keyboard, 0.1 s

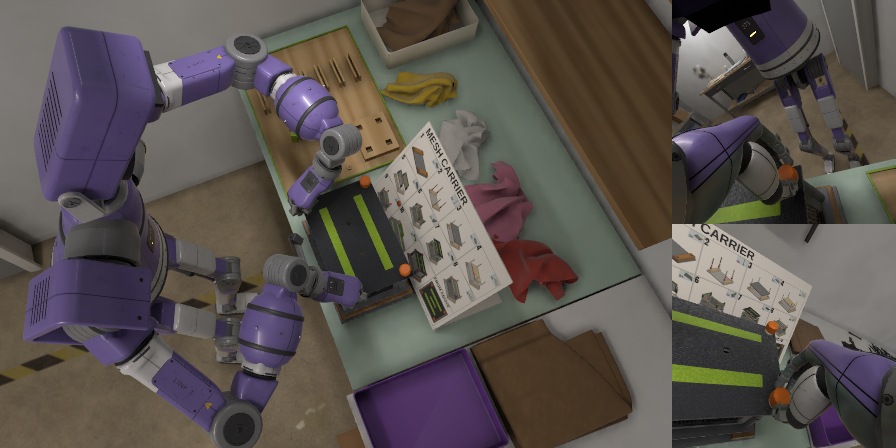R -43 1225 290, 0 100 1, 99 0 -13, 17, tips 14 30 124, 24 62 126, 7 63 125, -10 42 56. L -132 1225 514, 0 100 0, 78 0 63, 17, tips 16 -30 124, 24 -62 125, 6 -63 125, -10 -43 56. Base. Camera 1414, -5 94 35, 100 5 0

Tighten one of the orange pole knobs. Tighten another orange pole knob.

R> a1 e3 x14 thumb -3 -11 4 index 1 6 2 middle 1 5 2 L> e3 x15 thumb 0 11 4 index 1 -4 1 middle 0 -6 2
